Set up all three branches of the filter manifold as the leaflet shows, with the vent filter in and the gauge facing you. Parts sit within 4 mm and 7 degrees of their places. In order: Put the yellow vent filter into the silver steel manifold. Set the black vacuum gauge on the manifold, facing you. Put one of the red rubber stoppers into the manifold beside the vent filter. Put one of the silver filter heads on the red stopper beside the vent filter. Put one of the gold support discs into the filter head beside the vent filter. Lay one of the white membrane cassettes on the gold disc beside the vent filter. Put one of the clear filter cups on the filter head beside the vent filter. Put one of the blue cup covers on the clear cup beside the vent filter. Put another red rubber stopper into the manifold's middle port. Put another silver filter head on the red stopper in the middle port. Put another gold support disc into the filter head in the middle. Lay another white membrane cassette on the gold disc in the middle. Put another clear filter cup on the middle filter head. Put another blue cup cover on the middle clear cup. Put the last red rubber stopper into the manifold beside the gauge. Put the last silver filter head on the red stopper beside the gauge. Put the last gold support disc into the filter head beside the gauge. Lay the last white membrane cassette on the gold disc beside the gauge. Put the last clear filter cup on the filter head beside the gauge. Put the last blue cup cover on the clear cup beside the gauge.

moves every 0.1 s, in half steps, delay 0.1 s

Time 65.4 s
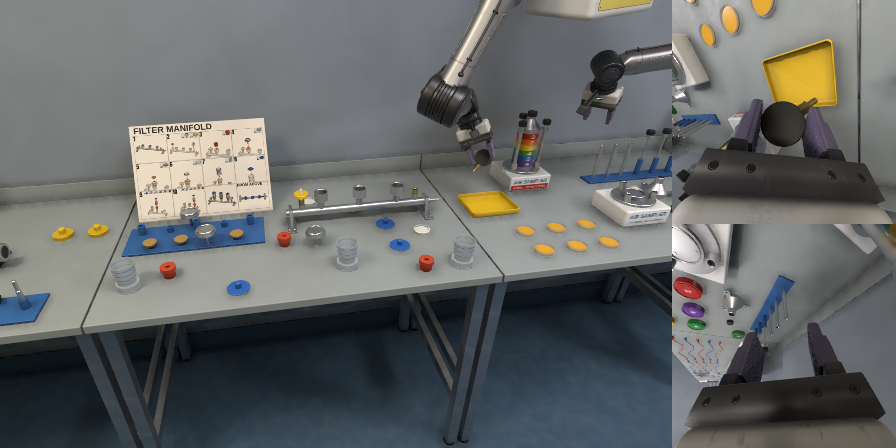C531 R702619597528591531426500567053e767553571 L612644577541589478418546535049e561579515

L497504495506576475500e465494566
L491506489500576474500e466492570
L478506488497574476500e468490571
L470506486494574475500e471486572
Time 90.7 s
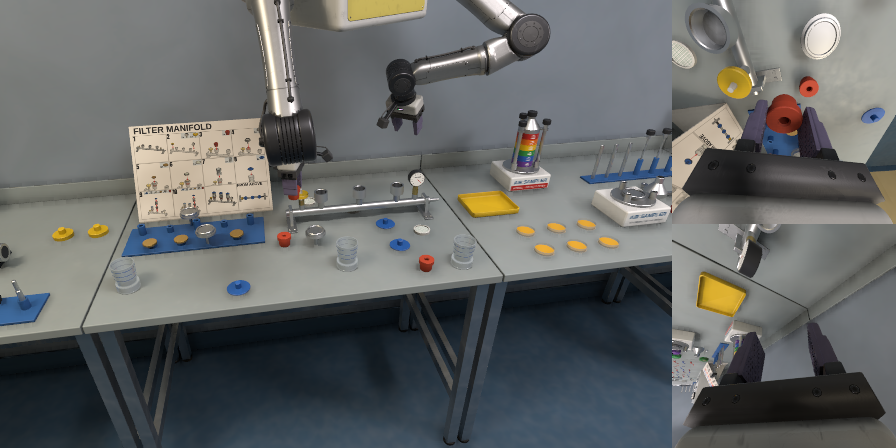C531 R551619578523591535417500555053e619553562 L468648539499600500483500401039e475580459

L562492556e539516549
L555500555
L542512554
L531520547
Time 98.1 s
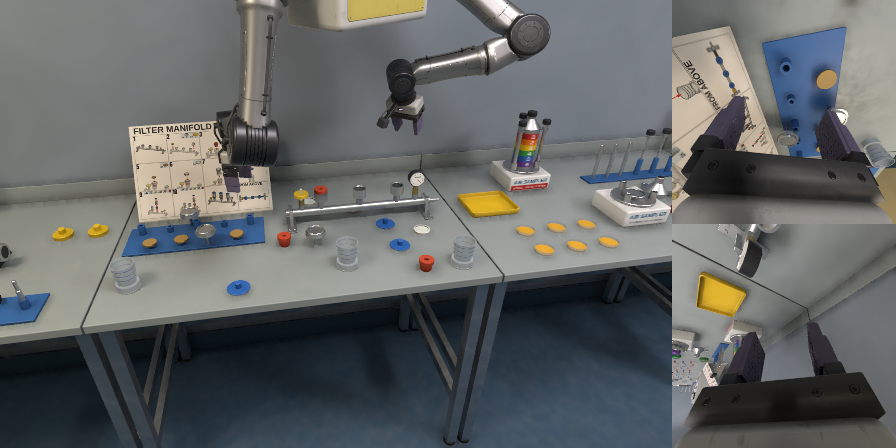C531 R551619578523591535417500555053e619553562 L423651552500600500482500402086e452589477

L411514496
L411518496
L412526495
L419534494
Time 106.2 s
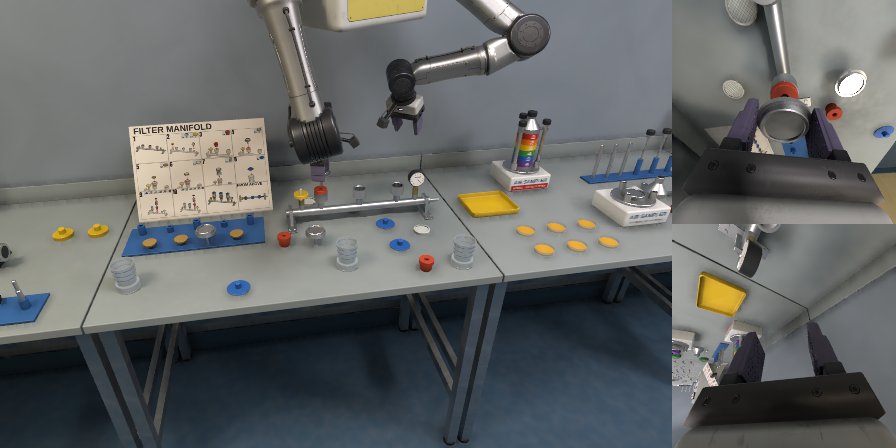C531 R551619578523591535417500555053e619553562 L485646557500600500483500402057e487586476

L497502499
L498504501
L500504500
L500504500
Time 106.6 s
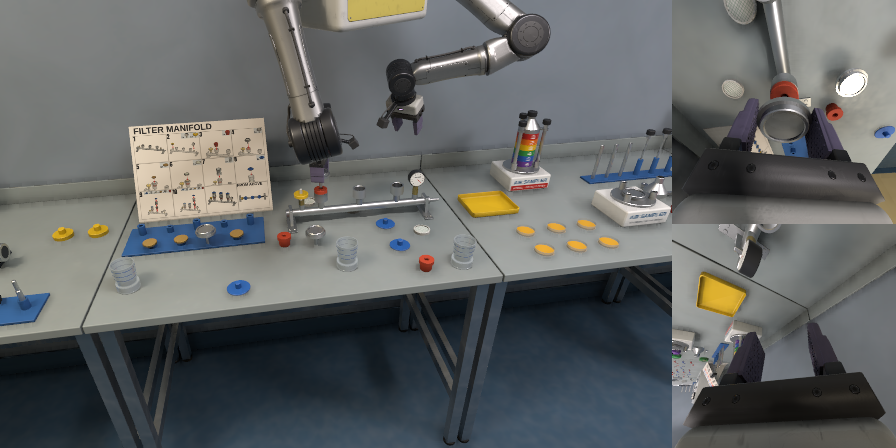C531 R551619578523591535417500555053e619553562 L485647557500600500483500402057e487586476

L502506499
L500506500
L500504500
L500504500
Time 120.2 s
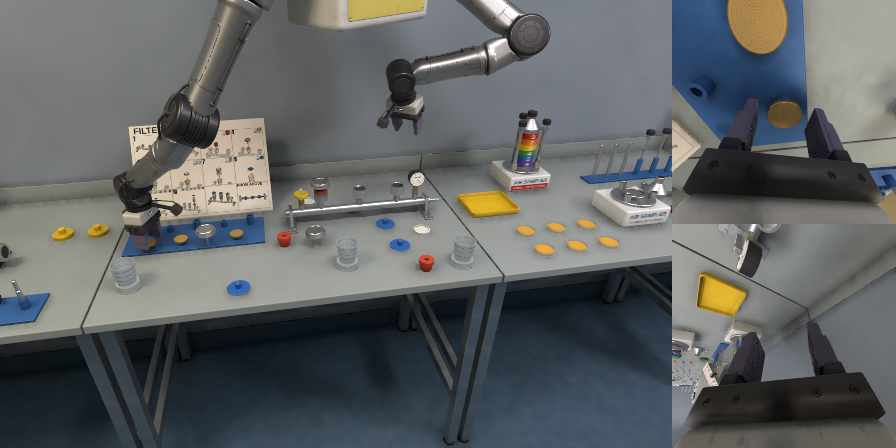C531 R551619578523591535417500555053e619553562 L363679520500600499482499402058e419581490

L500506500500500500460
L500502500500500500460
L500500500500500500460
L498500501500500500490
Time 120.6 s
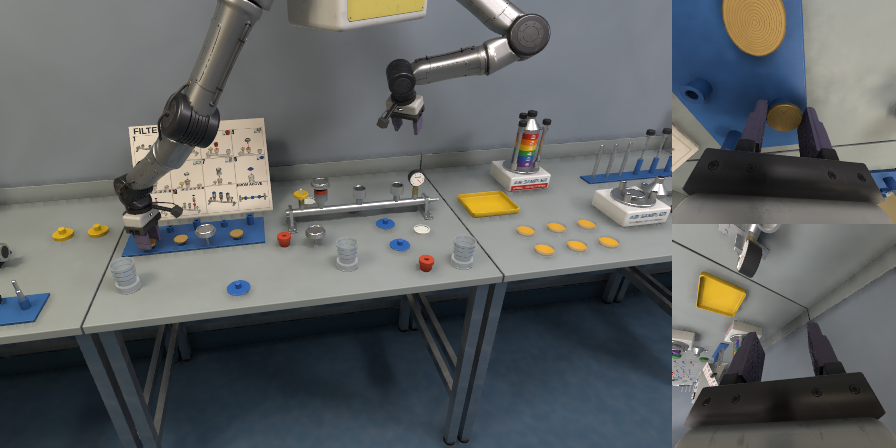C531 R551619578523591535417500555053e619553562 L363681519500600499482499402039e418582491

L498500501500498500490
L501500502500498500490
hold
L500500500
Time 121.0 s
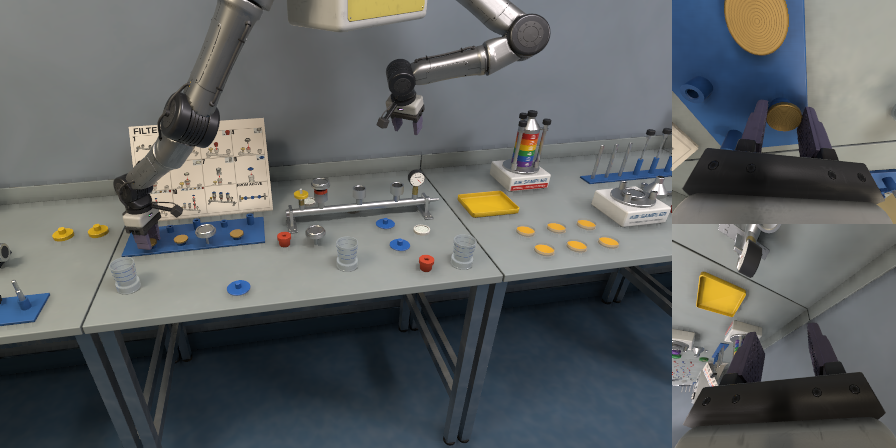C531 R551619578523591535417500555053e619553562 L363681520500600499483499401038e418582491

hold
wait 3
L499484498
L499466498501502502500
L504448500
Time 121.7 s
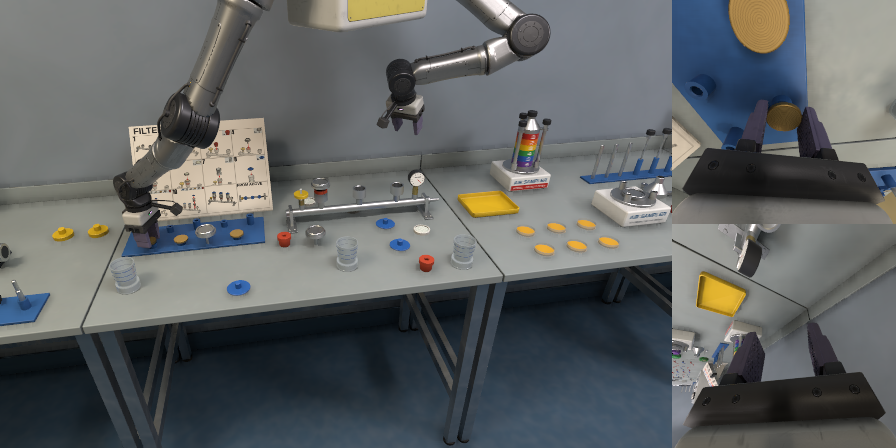C531 R551619578523591535417500555053e619553562 L363678520500600499483499401038e419581490

L513436506
L531440512
L549452515e523490446
L571466520
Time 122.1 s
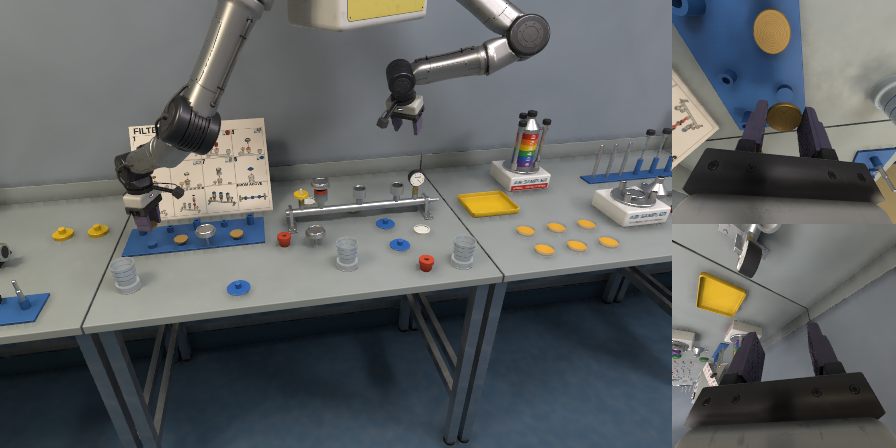C531 R551619578523591535417500555053e619553562 L368665521499600499482499402038e422580477

L583476524
L588482526
L588484526
L588484526
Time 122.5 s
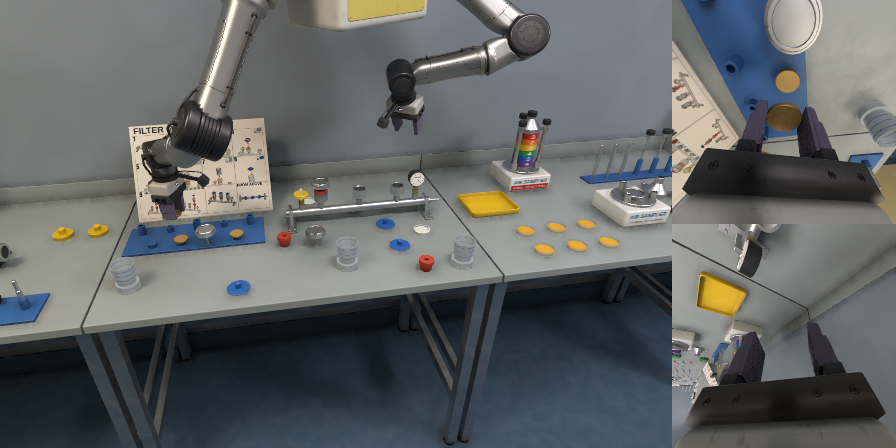C531 R551619578523591535417500555053e619553562 L385660526499600499482499402038e431580469

L589482527
L591482526
L590480524
L588482528
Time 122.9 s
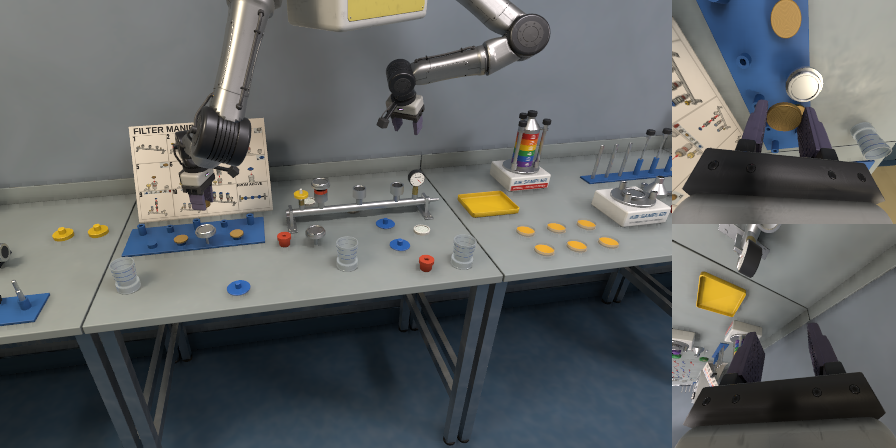C531 R551619578523591535417500555053e619553562 L405656532499600499482499402038e441581465

L586484529
L586486529
L588484528
L588482528
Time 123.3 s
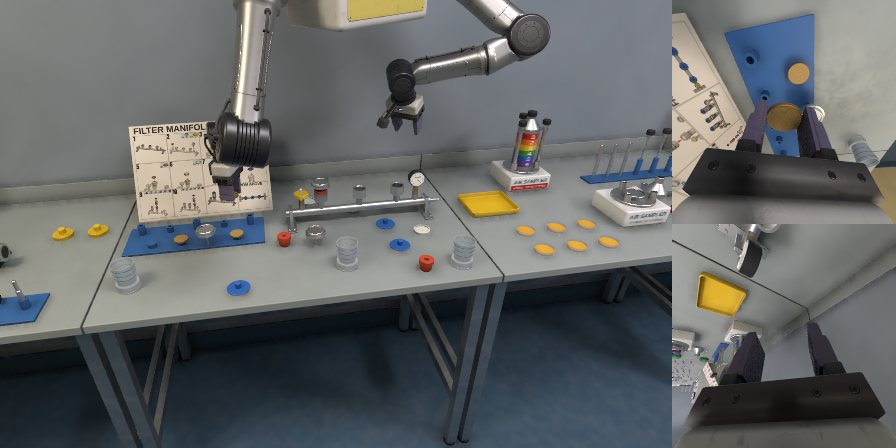C531 R551619578523591535417500555053e619553562 L424652538499600499482499402038e452583465

L589482530
L588480533
L590480532
L589482530e548506513
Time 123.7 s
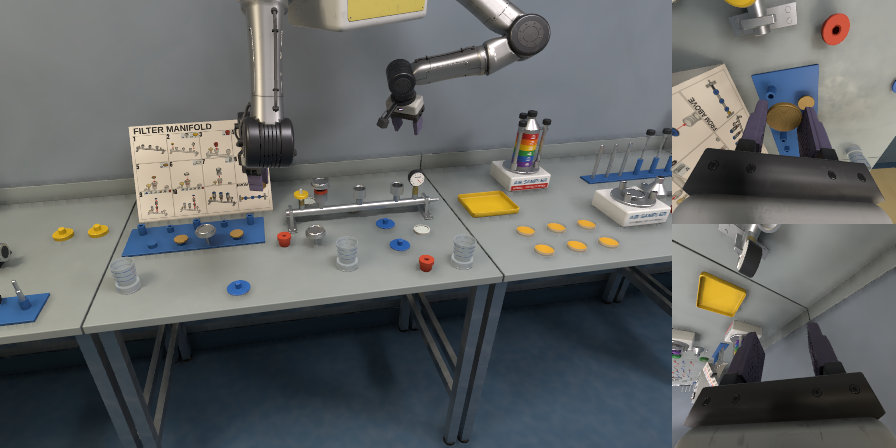C531 R551619578523591535417500555053e619553562 L444648545499600499482499402038e463585467

L586484529
L585484528
L585486528
L586492525
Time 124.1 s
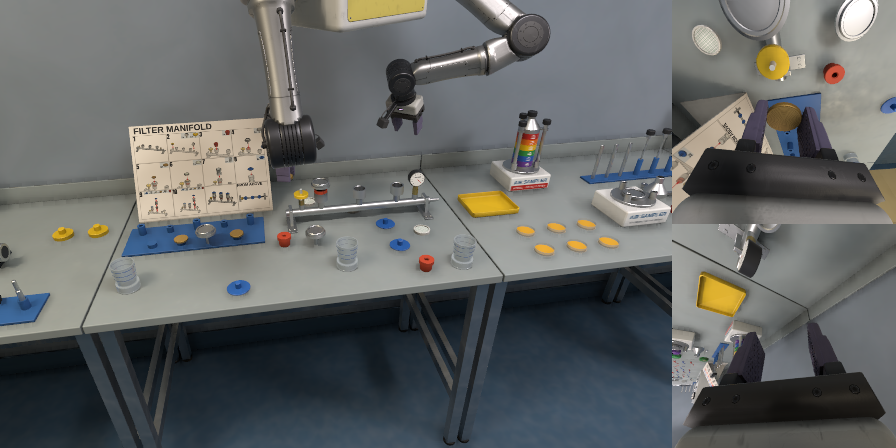C531 R551619578523591535417500555053e619553562 L463644551499600499482499402038e474586471

L586500522
L581508518
L568516512
L542520507502500499500e514498508
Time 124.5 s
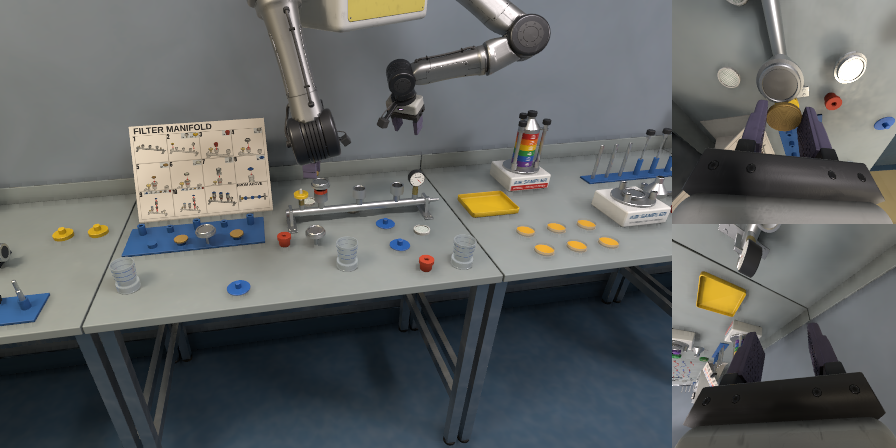C531 R551619578524591535417500555053e619553562 L481645556499600499482499402038e486586475

L518520503
L503512501
hold
hold
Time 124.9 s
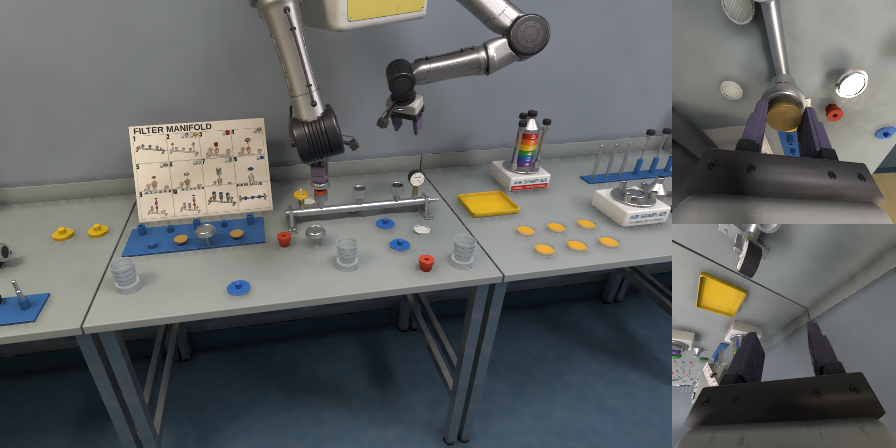C531 R551619578523591535417500555053e619553562 L485648556500600500482500402038e488585476

hold
L500502500
L501504502
L499506503
L499506503
L501506502
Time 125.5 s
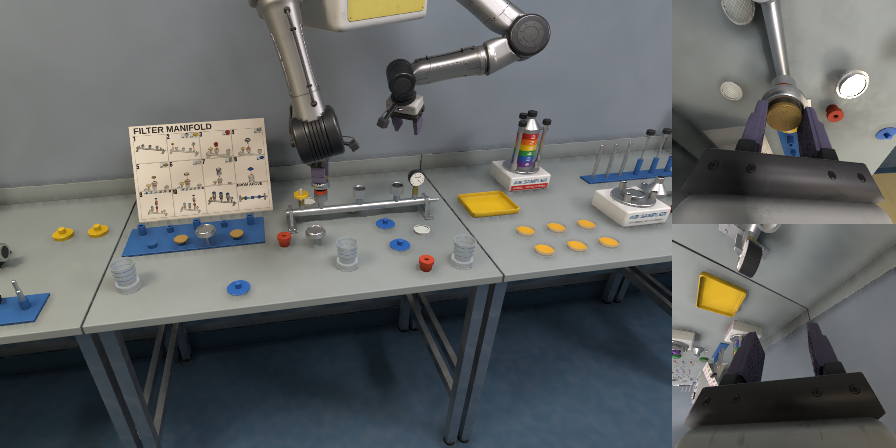C531 R551619578523591535417500555053e619553562 L485649556500600500482500402038e488586476

L500504500
L500504500
L500504500
L500504500
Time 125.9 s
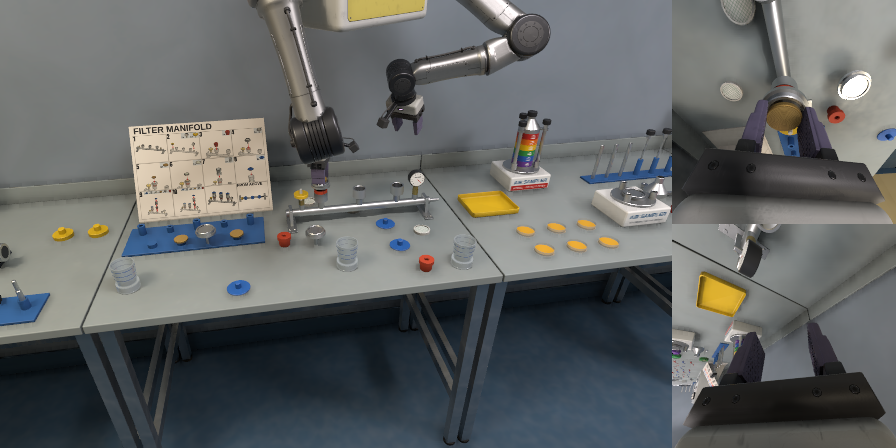C531 R551619578523591535417500555053e619553562 L485650557500600500482500402038e488586477

hold
hold
L500502500
hold
L500500500
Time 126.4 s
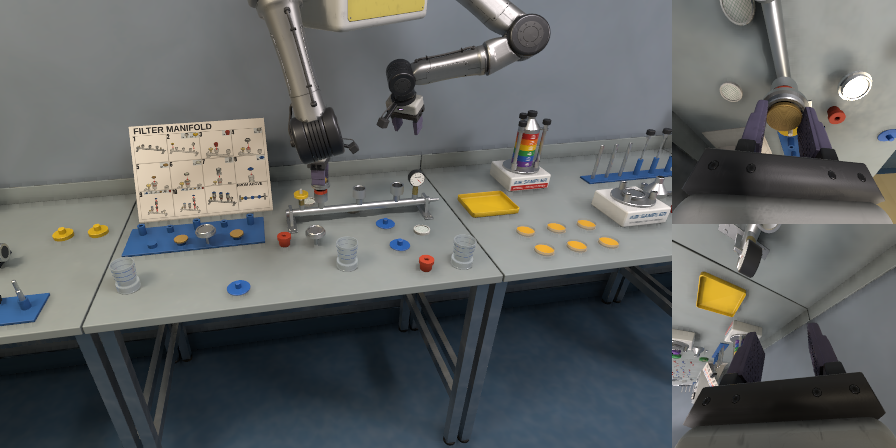C531 R551619578523591535417500555053e619553562 L485651557500600500482500402038e488586477

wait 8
L500502500500500500514
hold
hold
hold
hold
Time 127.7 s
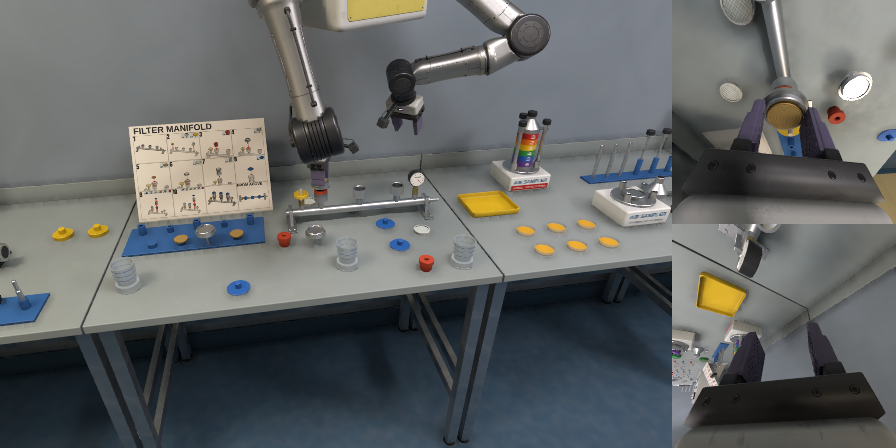C531 R551619578523591535417500555053e619553562 L485651557500600500482500402049e488586477

hold
hold
hold
L502488499500500500510
L503476501
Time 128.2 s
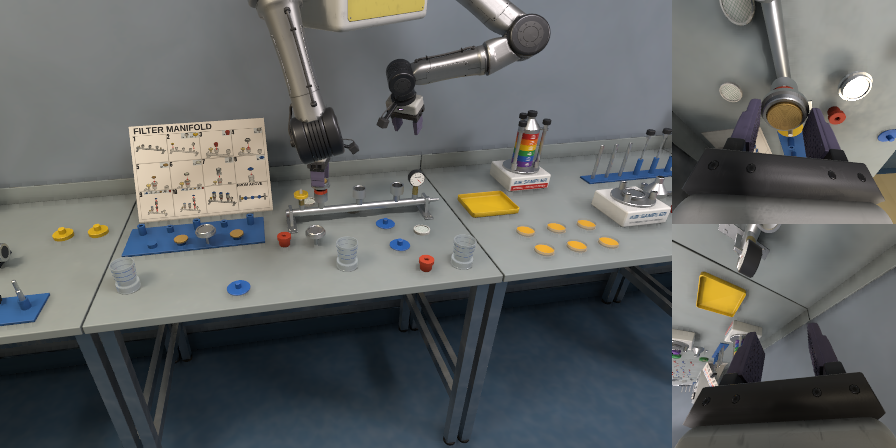C531 R551619578523591535417500555053e619553562 L485651557500600500482500402052e488586477

L510472508500504500500
L517472520500508500500
L525478529498512501500
L530486533498516501500
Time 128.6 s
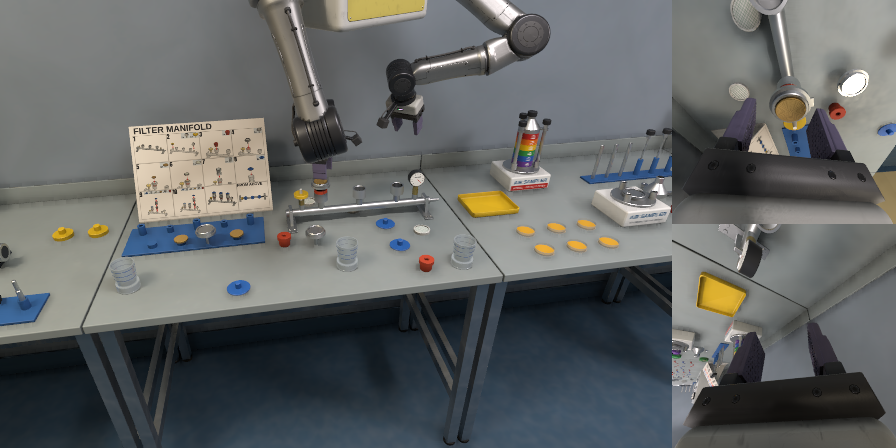C531 R551619578523591535417500555053e619553562 L488645559499600500478500402062e490586478

L534496536500520500500
L535506535500522500500
L535512530500524500500
L532514525502526499500
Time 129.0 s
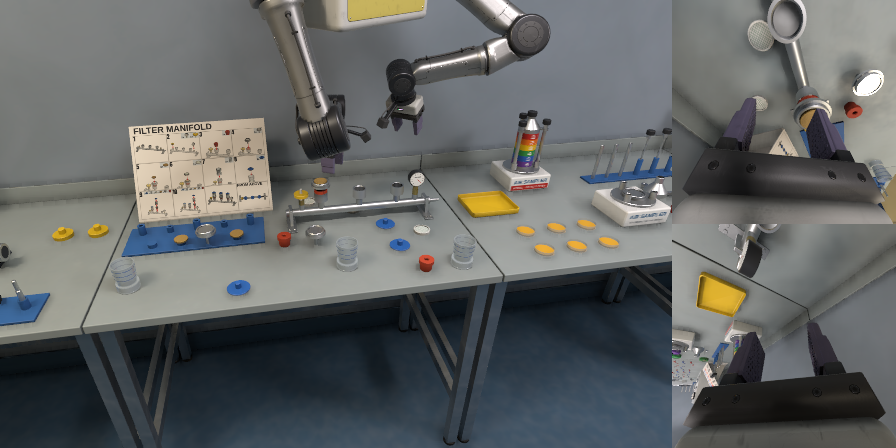C531 R551619578523591535417500555053e619553562 L495644567499600499463499407062e491587485

L531516523502526499500
L531516523500526500500e488510531
L530518522500524500500
L526522519500524500500
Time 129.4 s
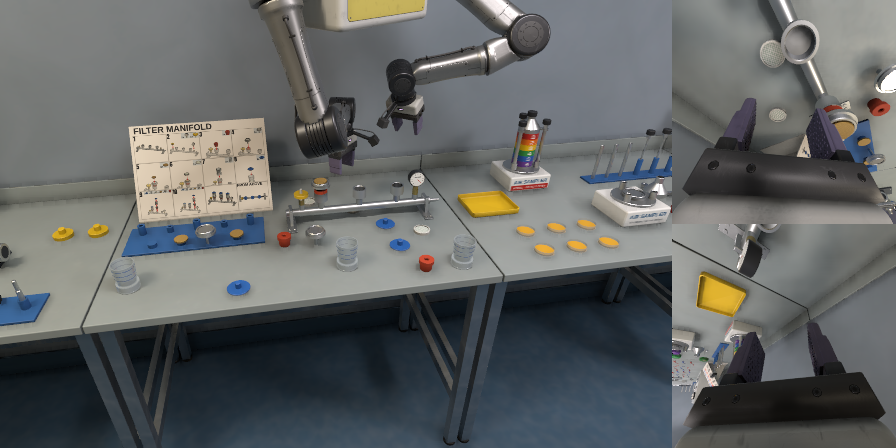C531 R551619578523591535417500555053e619553562 L502648572499600500446499416062e490589491

L526530515499524498500
L522540512499524498500
L517550508500520500500
L512556504500516500500
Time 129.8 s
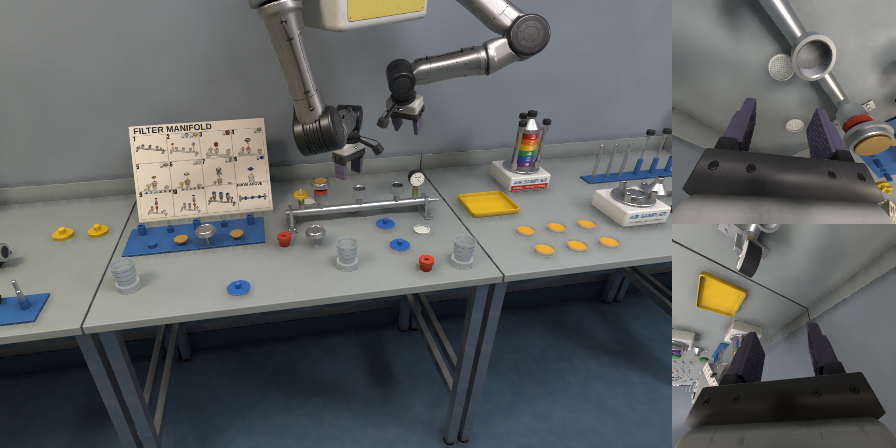C531 R551619578523591535417500555053e619553562 L507656575499600499432499427062e488591498

L508556502502510499500
L506552501502504499500
L502540499
L500526500
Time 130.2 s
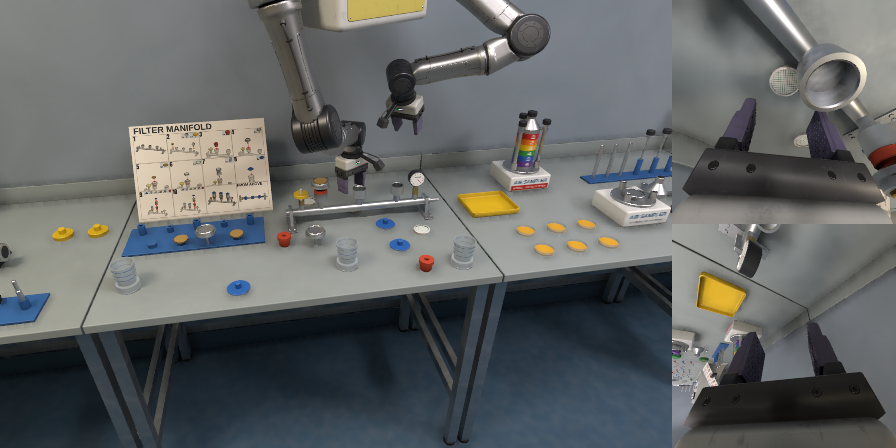C531 R551619578523591535417500555053e619553562 L509668576499600500427499432062e487591503

L499512498
L500504500
L500500500
hold
hold
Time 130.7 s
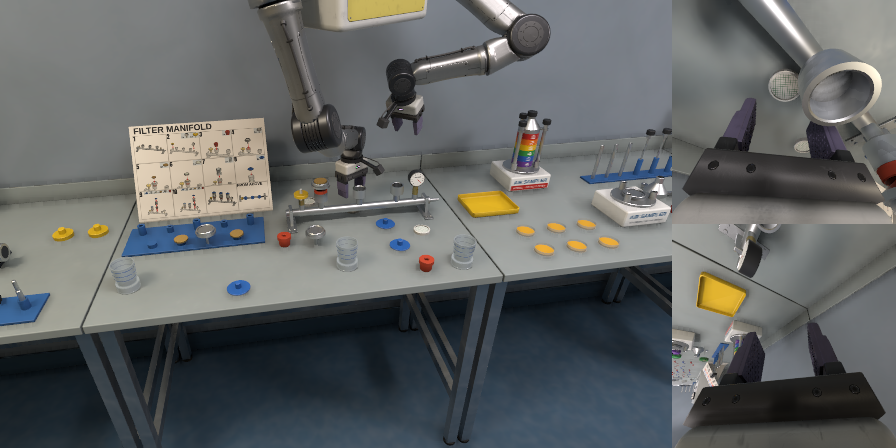C531 R551619578523591535417500555053e619553562 L509670576499600500427499432062e486592504

L500504500
L498506501500502500500
L498508501
L500510500
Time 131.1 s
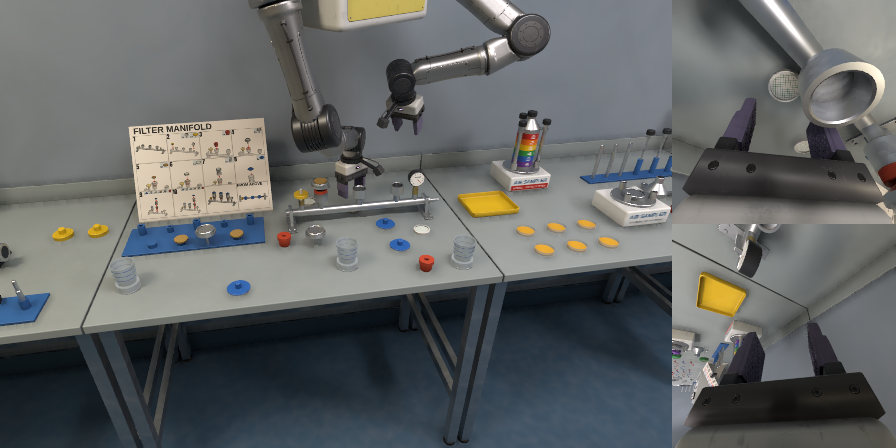C531 R551619578523591535417500555053e619553562 L509671576499600500427500432062e486592504

L500512500
L500512500
L499510498
L500508500
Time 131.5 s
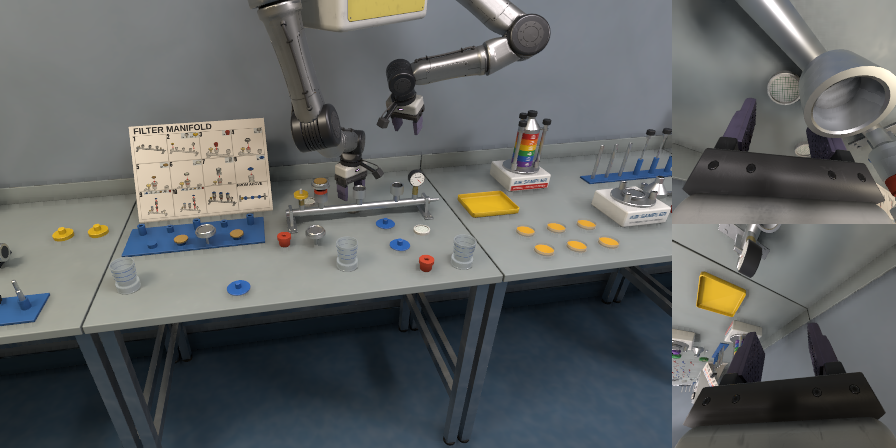C531 R551619578523591535417500555053e619553562 L509673576499600500427499432062e486592505

L500510500
L502512499
L502512499
L500510500
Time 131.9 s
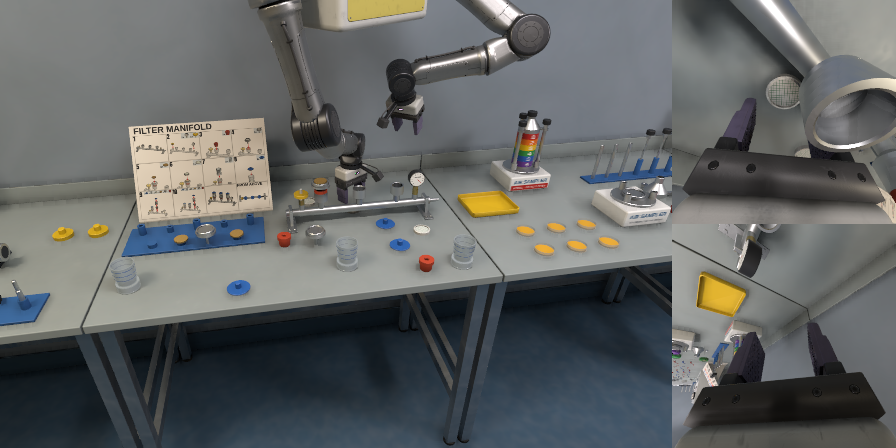C531 R551619578523591535417500555053e619553562 L509676575499600500427499432062e486592506

L498510501
L500512500
L500512500
L500512500
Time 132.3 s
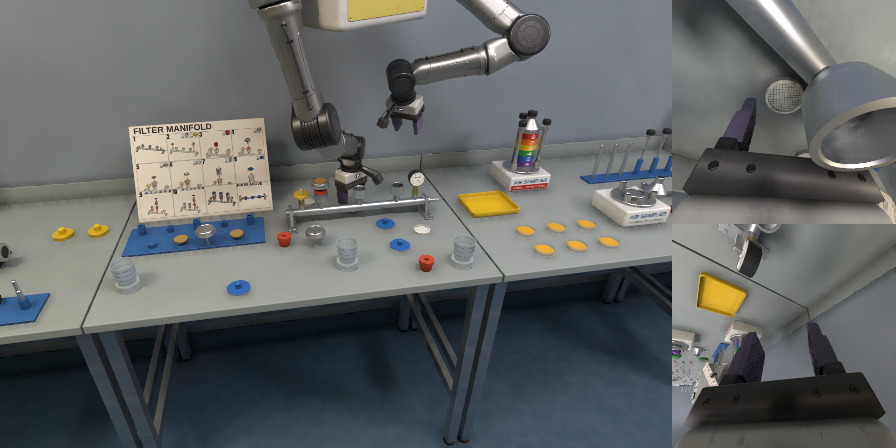C531 R551619578523591535417500555053e619553562 L509678575499600500427499432062e486592508

L500512500
L501510502
L501510502
L500510500
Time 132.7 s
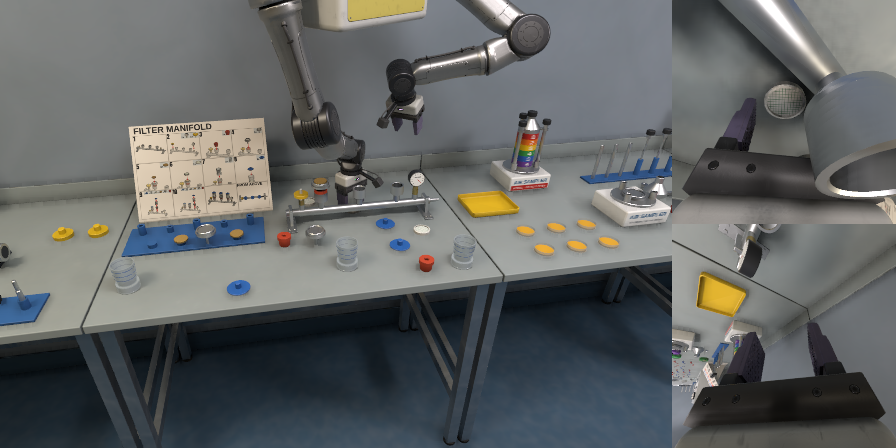C531 R551619578523591535417500555053e619553562 L509681576499600500427499432062e486592510

L500510500
L500512500
L500512500
L500510500
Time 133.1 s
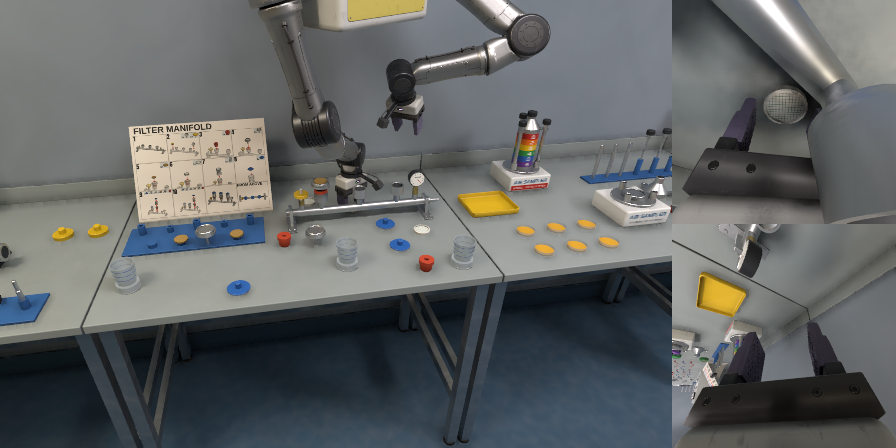C531 R551619578523591535417500555053e619553562 L509683576499600500427499432062e486592511

L500508500
hold
L500502500
hold
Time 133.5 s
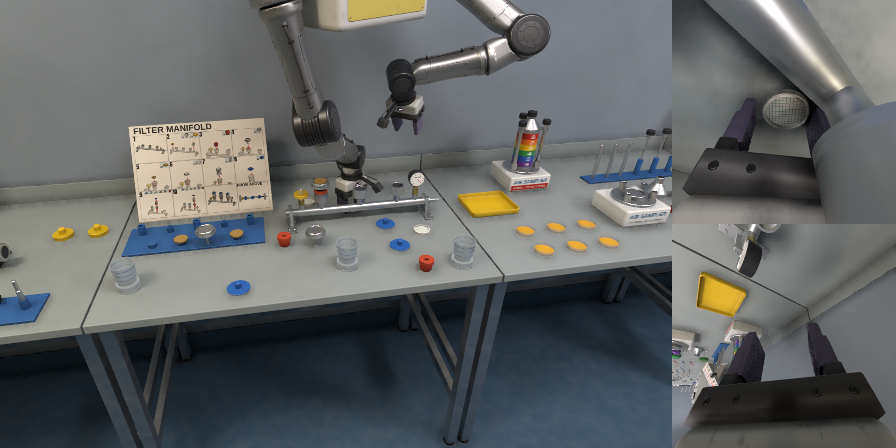C531 R551619578523591535417500555053e619553562 L509685576499600500427499432062e486592513

hold
L500500500500500500496
hold
L500500500500500500496
L500500500500500500505
L500500500500500500505
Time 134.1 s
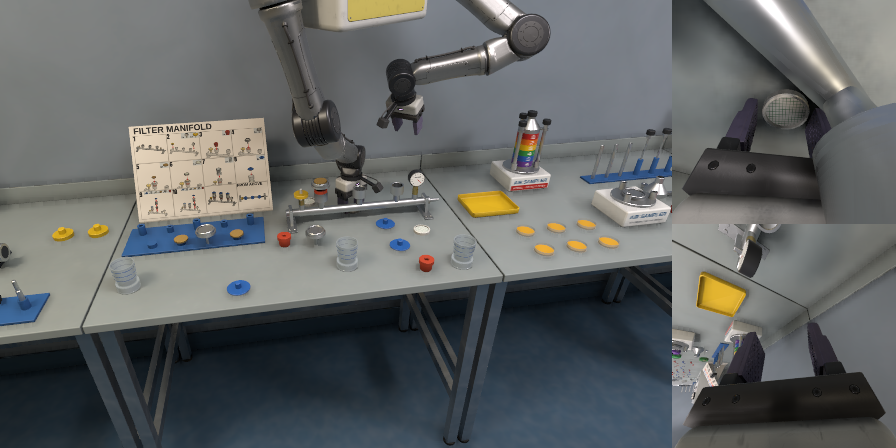C531 R551619578523591535417500555053e619553562 L509685576499600500427499432058e486592513

hold
L500500500500500500496
hold
L500500500500500500496
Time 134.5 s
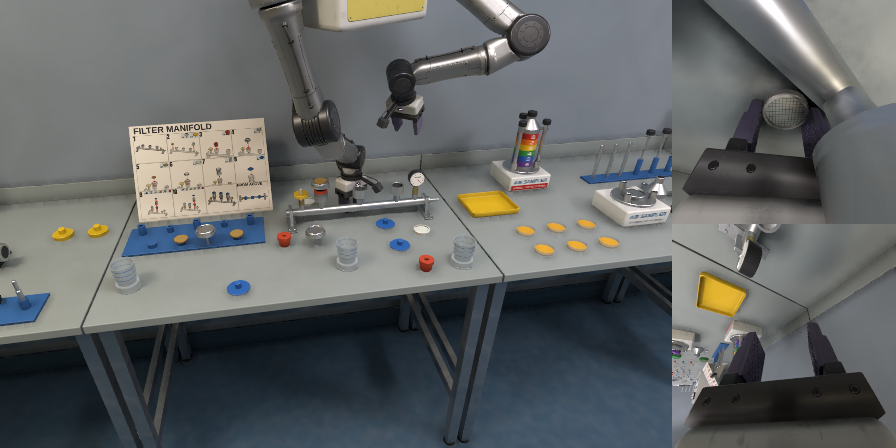C531 R551619578523591535417500555053e619553562 L509685576499600500427499432049e486592513

hold
L500500500500500500496
L500500500500500500505
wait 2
L500490500e492502495
L500480500
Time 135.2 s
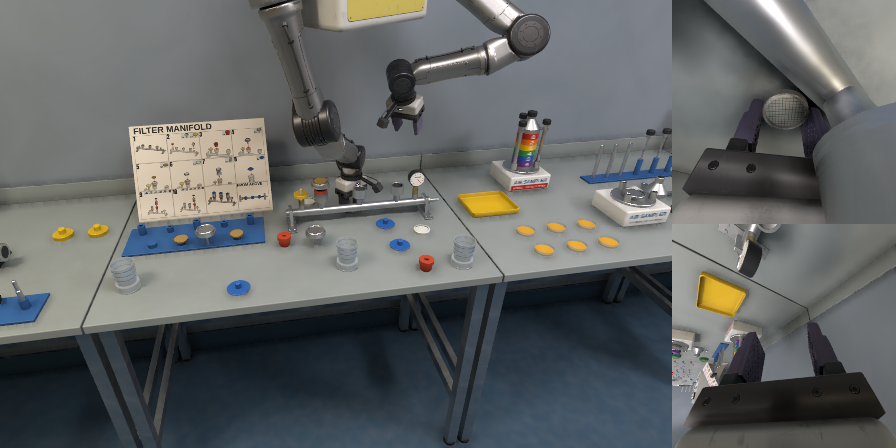C531 R551619578523591535417500555053e619553562 L509685576499600500427499432049e486592513

L499470498
L501460497499500498500
L500454500
L496452500
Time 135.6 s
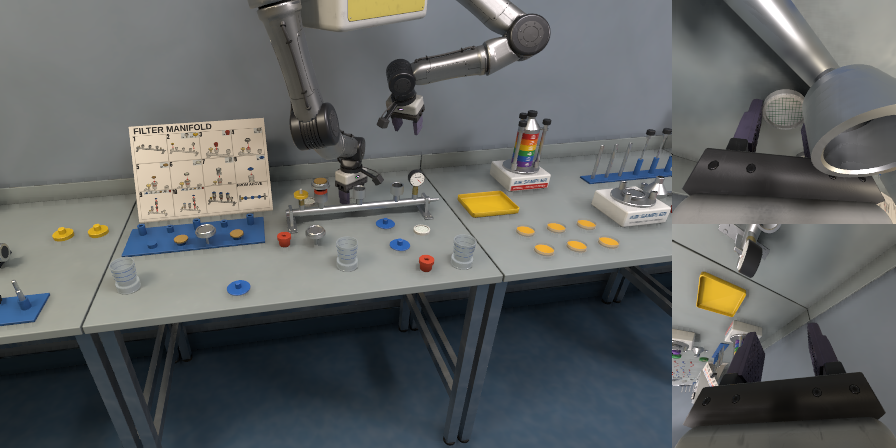C531 R551619578523591535417500555053e619553562 L509677576500600500427500432049e485592508

L496450500
L493452500
L488454500
L484454501
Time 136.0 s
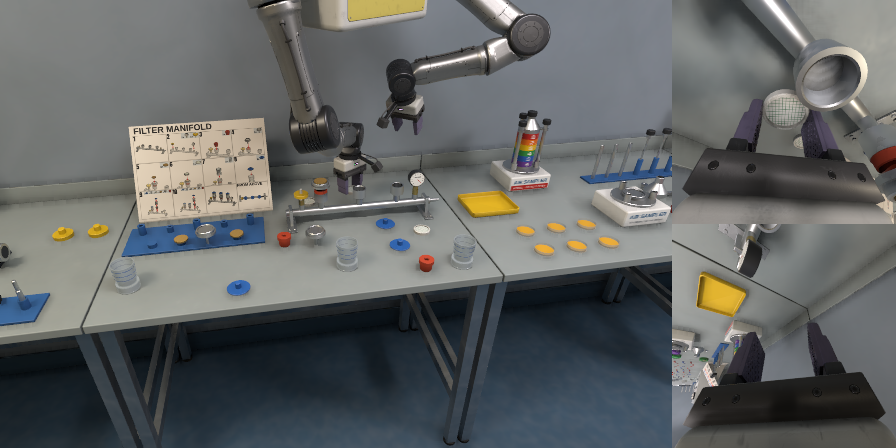C531 R551619578523591535417500555053e619553562 L507666575500600500427500432049e485592503

L481456500500498500500
L478458499
L475458497e483502484
L472460493
